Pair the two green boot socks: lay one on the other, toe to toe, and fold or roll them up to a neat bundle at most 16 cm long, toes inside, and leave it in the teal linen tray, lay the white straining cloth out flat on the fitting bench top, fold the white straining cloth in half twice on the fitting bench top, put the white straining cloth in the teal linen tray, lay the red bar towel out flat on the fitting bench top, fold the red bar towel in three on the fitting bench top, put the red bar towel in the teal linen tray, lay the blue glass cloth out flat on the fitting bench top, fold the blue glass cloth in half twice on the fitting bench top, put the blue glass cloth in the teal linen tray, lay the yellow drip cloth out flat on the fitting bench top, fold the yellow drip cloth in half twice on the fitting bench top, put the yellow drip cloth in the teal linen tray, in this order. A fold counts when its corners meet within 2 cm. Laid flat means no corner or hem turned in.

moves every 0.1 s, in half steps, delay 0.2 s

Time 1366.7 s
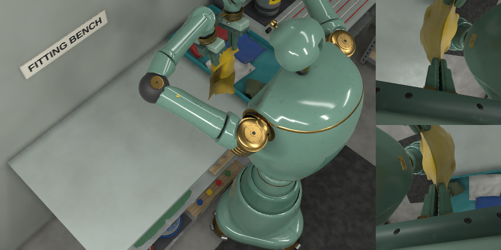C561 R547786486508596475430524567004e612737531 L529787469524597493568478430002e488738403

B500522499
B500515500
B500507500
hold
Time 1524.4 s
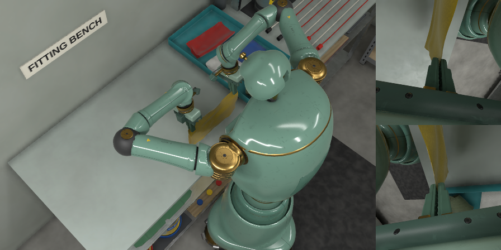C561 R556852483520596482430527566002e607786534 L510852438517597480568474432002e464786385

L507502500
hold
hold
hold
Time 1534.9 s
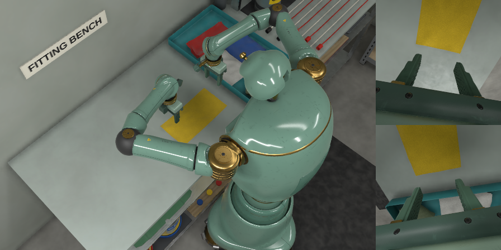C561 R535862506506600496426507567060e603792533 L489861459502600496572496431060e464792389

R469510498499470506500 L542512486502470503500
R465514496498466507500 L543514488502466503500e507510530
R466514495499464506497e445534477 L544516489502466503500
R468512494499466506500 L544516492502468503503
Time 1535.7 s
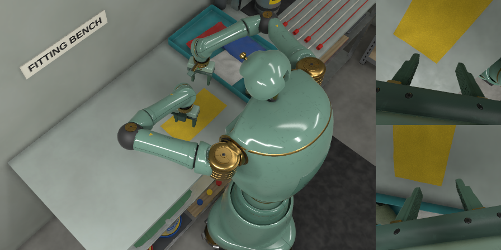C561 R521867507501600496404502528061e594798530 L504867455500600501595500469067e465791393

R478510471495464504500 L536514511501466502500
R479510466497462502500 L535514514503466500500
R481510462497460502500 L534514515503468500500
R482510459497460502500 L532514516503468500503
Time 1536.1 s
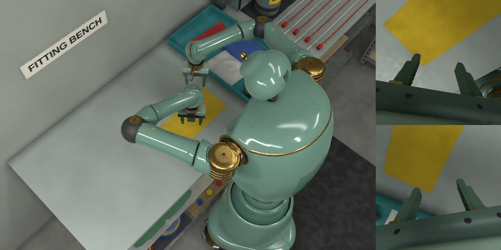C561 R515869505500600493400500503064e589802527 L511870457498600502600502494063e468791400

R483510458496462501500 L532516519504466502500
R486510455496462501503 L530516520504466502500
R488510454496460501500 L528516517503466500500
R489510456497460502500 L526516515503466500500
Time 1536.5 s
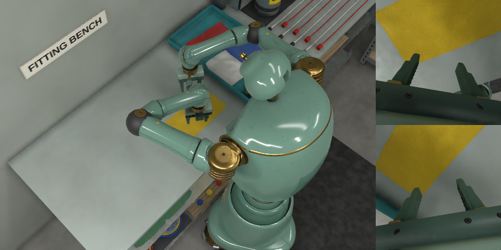C561 R510872500502600490403500478065e583806523 L516873461497600504598502519066e471792407

R492512456497460502500 L525520514503466500500
R496516455497460502500 L522522513503468500503
R499518456496458501500 L522524513501468502500
R499518456496458501505 L520526513500468500500
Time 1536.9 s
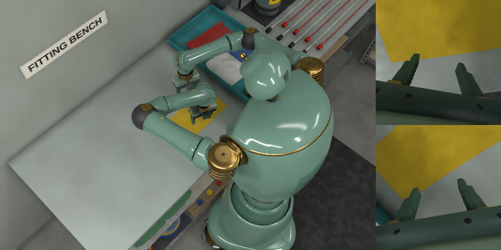C561 R507876495506599489411500454067e578810518 L521877465496600505590502544068e475793414

R501516454497460502500 L517524512500470500500
R504514455498464504500 L511522512500472500500
R504510459498470504497 L509518508501478502500
R505506464497478502500 L508514504501486502500
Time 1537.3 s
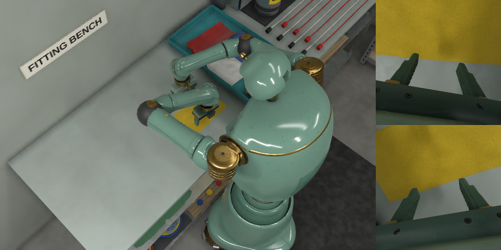C561 R505882491510599488425499434072e574814514 L524882468495600504577502563069e479796419

R506498468498484501500 L506508501500492500500
R506492471
hold
hold
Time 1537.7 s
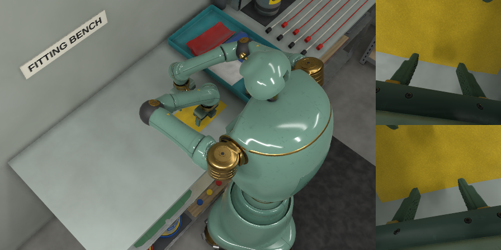C561 R505884490511599489431500427069e572817511 L524885470494600503571502571069e481798421

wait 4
L508500497
hold
hold
hold
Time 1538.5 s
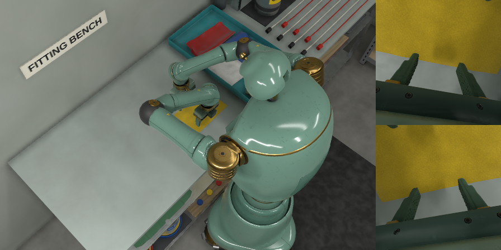C561 R505884490511599489431500428069e572817511 L524885469495600503571502571069e481798421

R506500471 L505512496
R504508472499490506500 L505522496
R504512472 L506526498501502502500
R504512472499490506500 L506524501
R506512471 L506524501
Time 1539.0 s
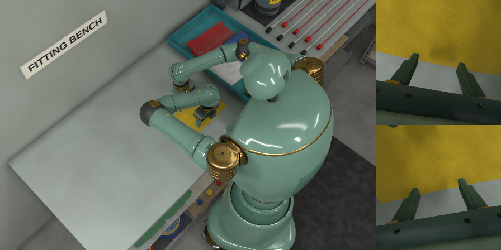C561 R505887490511599489431500428069e572818511 L524887469495600503571502571069e481800421

R506510471 L504522499
L503516498
R504492469
hold
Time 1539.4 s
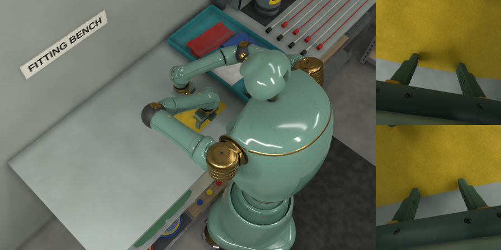C561 R505892490510599489431499427069e573821509 L525892470494600504571501570069e482803421

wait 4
R503486468
hold
hold
hold
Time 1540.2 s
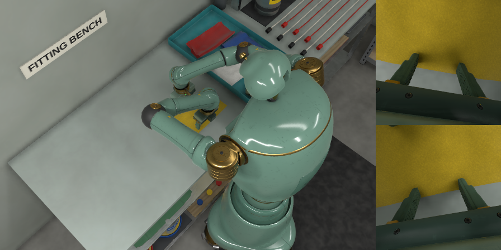C561 R505892490510599490431500428069e572821509 L524893470494600504571501570069e482804421

hold
R505490466 L503504498
R505492466 L503506498
R505494466 L505508496
R505494466 L505508496
R505494466
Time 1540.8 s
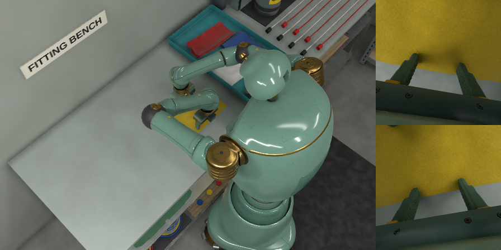C561 R505893490510599490431500428069e572821509 L524893470494600504571501570069e482804421

R505494466
hold
R505494466496488505500
hold
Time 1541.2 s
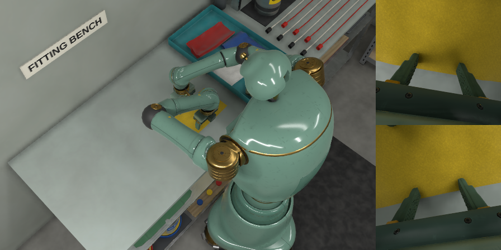C561 R505893490510599490431500428069e572822509 L524893470494600504571502570069e482805421

R505492466
R505492466
L505506496
hold
hold
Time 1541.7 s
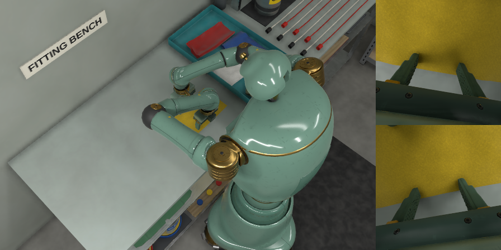C561 R505893490510599490431499428069e573822509 L524893470494600504571502570069e482805421

R505492466498490504500
R505492466500490503500
hold
L505508496
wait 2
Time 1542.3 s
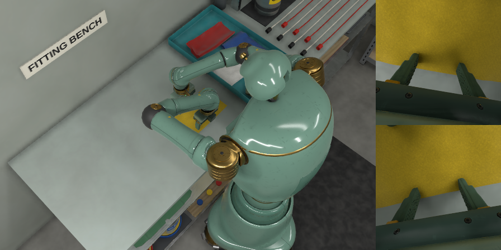C561 R505893490510599490430500428069e572822509 L524893470494600504571501570069e482805421

hold
L505506496
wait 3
R506492465498486504500 L505508496498500501500
hold
R506492465498488504500
L505506496
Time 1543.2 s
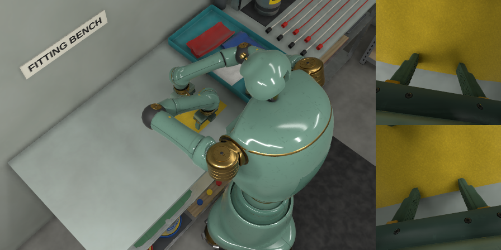C561 R505893490510599490431500428069e573822509 L524893470494600504572502570069e482805421

hold
hold
L505508496
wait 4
L505506496500500500500
R504494465
hold
R506492465 L505508496
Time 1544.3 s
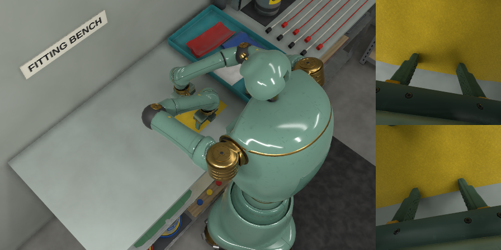C561 R505893490510599490431500428069e573822509 L524893470494600504571501570069e482805421

hold
hold
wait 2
R506492465498488504497
hold
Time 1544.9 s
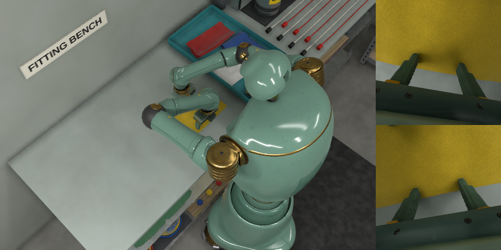C561 R505893490510599490431500428069e573822509 L524893470494600504572502570069e482805421

R504492465497488502497
R504492465497490502490 L505506496
R506494465498488504497
R506492465498488504505 L505508496
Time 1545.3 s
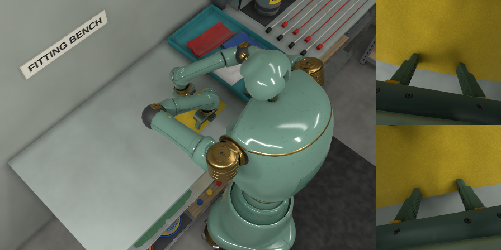C561 R505893490510599490431500428063e572822509 L524893470494600504572502570069e482805421

hold
hold
R505492464498488504497
L505506496
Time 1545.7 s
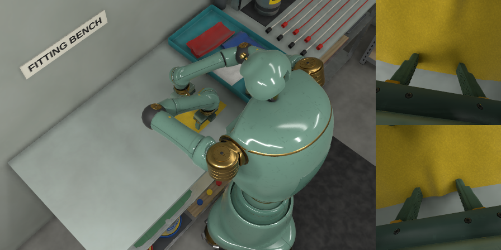C561 R505893491510599490431500428061e573822509 L524893470494600504572502570069e482805421

R504492465498488504497
L505508496
R506492465498488504497
hold
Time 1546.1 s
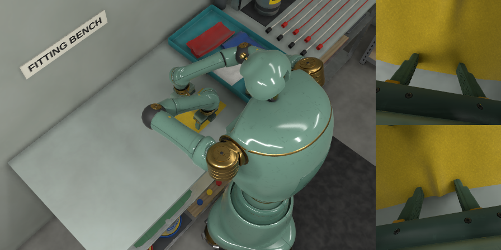C561 R505893491510599490431500428056e573822509 L524893470494600504572502570069e482805421

hold
L505506496
R504494465497488502497
hold
R506492465 L505508496
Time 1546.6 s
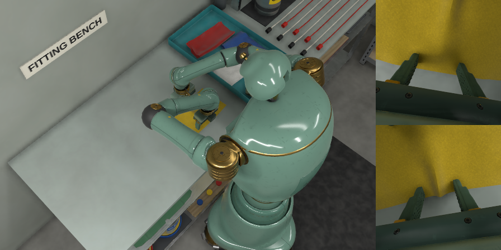C561 R505893491509599490431500428053e573822509 L524893470494600504571502570069e482805421

hold
R505492464498488504497 L505508496500500500497
hold
R504492465498488504497 L505506496500500500497
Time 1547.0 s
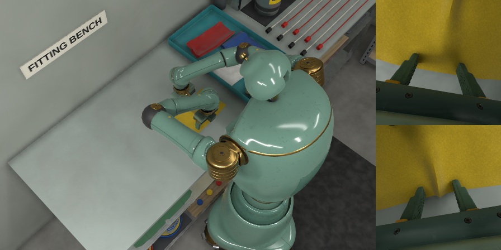C561 R505893491510599490431500428050e572822509 L524893470494600504571502570069e482805421

hold
R506492465498488504497 L506508498500500500497
hold
hold
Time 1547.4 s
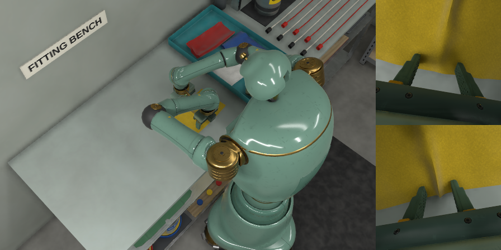C561 R505893491510599490431500428044e572822509 L524893470494600504572501570064e482805421

L505506496
R504492465498488504497 L505506496500500500497
hold
R505492466497488502497 L505508496
